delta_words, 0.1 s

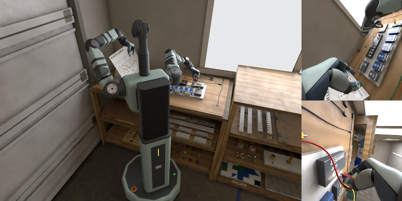R 379 891 1538, -7 73 -68, 99 -4 -15, 1, tips 16 30 104, 13 49 106, 6 38 52, -8 36 47. L -172 617 1503, 0 100 -1, -59 -1 -81, 13, tips 13 -21 104, 13 -57 105, 5 -37 62, -9 -34 55. Base. Camera 996, -2 58 81, 100 3 0

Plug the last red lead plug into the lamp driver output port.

R left 1 down 8 tipaway 0 close 1t498515494i503483493m500500500r500500500 L right 1 open 1t500501500i500500500m500500500r500500500 B500500500
